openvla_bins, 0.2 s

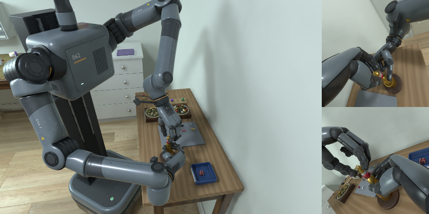R 37 172 784, -28 -34 90, 96 -17 23, 16, tips 17 29 124, 25 60 125, 6 62 124, -14 43 56. L 30 120 751, 1 81 59, -65 -45 62, 21, tips 17 -28 123, 25 -66 124, 6 -66 124, -13 -41 62. Base. Camera 1441, 0 -81 -59

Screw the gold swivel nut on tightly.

128 128 128 128 128 128 3 128 128 128 128 128 128 128 128 128 128 128 128 128 128 128 128 97 105 58 128 128 128 128 128 128 128 128 128 128 128 129 128 128 128
